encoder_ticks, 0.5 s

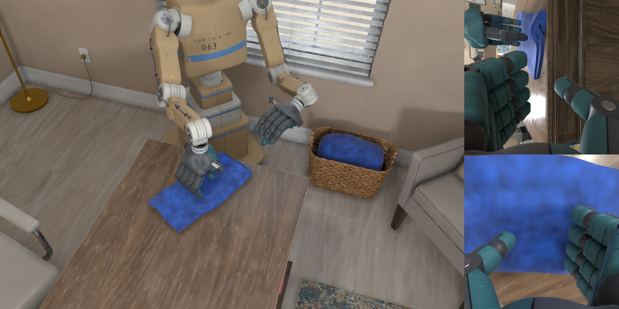R joints 65 29 48 22 -110 69, 707 -362 823, 1 -3 -100, 34 -94 3, 77, tips 0 -53 180, 43 50 183, 14 50 183, -14 50 183, -43 50 183. L joints 32 7 90 70 -76 -46, 621 -25 835, 27 -91 -32, -26 25 -93, 37, tips 0 33 180, 43 -30 183, 14 -30 183, -14 -30 183, -43 -30 183. Torso joints 367. Camera 1728 -751 2145, -61 31 -73, 45 89 0
2792,2373,2598,2303,798,2835,77,0,-53,180,43,50,183,14,50,183,-14,50,183,-43,50,183,2409,2129,3069,2847,1189,1519,37,0,33,180,43,-30,183,14,-30,183,-14,-30,183,-43,-30,183,367

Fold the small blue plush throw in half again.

2787,2367,2576,2300,822,2830,78,0,-53,180,43,50,184,14,51,184,-14,50,183,-43,50,183,2410,2129,3066,2847,1189,1518,37,0,33,180,43,-30,183,14,-31,183,-14,-31,183,-43,-30,183,367
